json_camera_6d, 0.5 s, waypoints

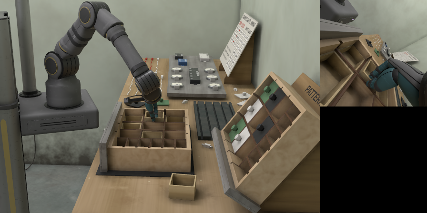R -23 40 1518, 13 88 47, 4 -47 88, 2, tips 13 31 104, 18 45 106, 4 46 105. Base. Camera 593, 1 -95 -32
{"arm": {"position": [-0.023, 0.040, 1.518], "rotation": [-0.991, 0.095, 0.099, 0.043, -0.474, 0.879], "gripper": 0.002, "thumb": [0.013, 0.031, 0.104], "index": [0.018, 0.045, 0.106], "middle": [0.004, 0.046, 0.105]}, "base": [0.000, 0.000, 0.000]}

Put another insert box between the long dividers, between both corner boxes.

{"arm": {"position": [-0.023, 0.040, 1.517], "rotation": [-0.991, 0.095, 0.099, 0.043, -0.475, 0.879], "gripper": 0.021, "thumb": [0.013, 0.022, 0.103], "index": [0.018, 0.056, 0.105], "middle": [0.003, 0.055, 0.105]}, "base": [0.000, 0.000, 0.000]}
